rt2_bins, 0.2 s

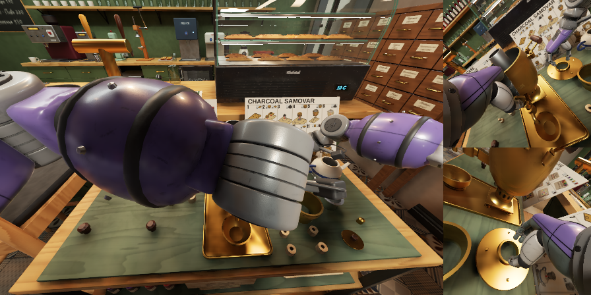R 554 -297 70, 0 0 -100, 46 89 0, 42, tips 15 19 124, 23 75 126, 6 76 125, -10 40 66. L 402 -79 208, 12 1 -99, -99 8 -12, 0, tips 16 -38 124, 17 -54 126, 7 -45 63, -10 -43 55. Base. Head -8 37. Camera 196 -12 479, 79 -11 -60, -14 -99 0

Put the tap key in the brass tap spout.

0 128 128 128 128 128 128 63 128 118 128 128 137 128 128 137 128 128 128 128 129 129 123 129 126 129 254 128 128 128 128 128 128 128 128 128 128 128 128 128 128 128 128 128
